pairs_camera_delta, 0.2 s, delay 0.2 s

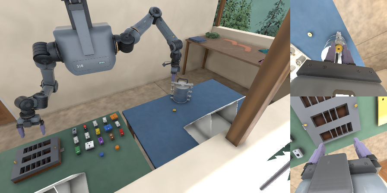R -676 226 868, -8 91 41, -93 7 -35, 94. L 243 -152 1236, 2 80 60, 24 -59 77, 23. Base. Camera 835, -3 -80 -60

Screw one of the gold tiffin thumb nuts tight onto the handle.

R: position x=+0 y=+0 z=+0 | L: position x=+1 y=+4 z=+3 rotation rx=+0.0 ry=+0.0 rz=-0.1 grip=-23 | base forward=+0 left=+0 turn_left=+0.0
